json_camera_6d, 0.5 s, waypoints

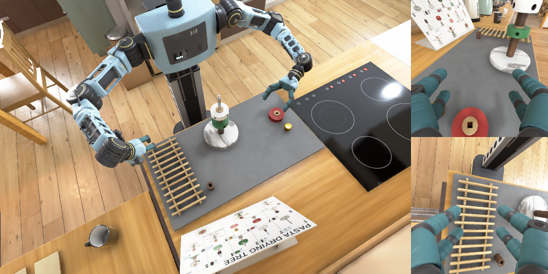R -236 52 812, 13 4 99, 76 -65 -8, 51, tips 19 -33 131, 19 33 131, -19 34 131, -19 -33 131. L 321 -160 961, -59 81 5, -74 -56 37, 92, tips 19 55 131, 19 -54 131, -19 -54 131, -19 54 131. Base. Camera 939, -9 -47 -88
{"right": {"position": [-0.236, 0.052, 0.812], "rotation": [-0.638, -0.761, 0.118, 0.758, -0.647, -0.076], "gripper": 0.051, "thumb": [0.019, -0.033, 0.131], "index": [0.019, 0.033, 0.131], "middle": [-0.019, 0.034, 0.131], "ring": [-0.019, -0.033, 0.131]}, "left": {"position": [0.321, -0.160, 0.961], "rotation": [-0.322, -0.180, -0.929, -0.743, -0.560, 0.366], "gripper": 0.092, "thumb": [0.019, 0.055, 0.131], "index": [0.019, -0.054, 0.131], "middle": [-0.019, -0.054, 0.131], "ring": [-0.019, 0.054, 0.131]}, "base": [0.000, 0.000, 0.000]}

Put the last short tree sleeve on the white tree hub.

{"right": {"position": [-0.152, 0.084, 0.809], "rotation": [0.063, -0.962, -0.266, 0.897, 0.171, -0.407], "gripper": 0.052, "thumb": [0.019, -0.034, 0.131], "index": [0.019, 0.034, 0.131], "middle": [-0.019, 0.034, 0.132], "ring": [-0.019, -0.034, 0.131]}, "left": {"position": [0.353, -0.145, 0.997], "rotation": [-0.303, -0.009, -0.953, -0.892, -0.349, 0.287], "gripper": 0.093, "thumb": [0.019, 0.055, 0.131], "index": [0.019, -0.055, 0.131], "middle": [-0.019, -0.055, 0.131], "ring": [-0.019, 0.055, 0.130]}, "base": [0.000, 0.000, 0.000]}
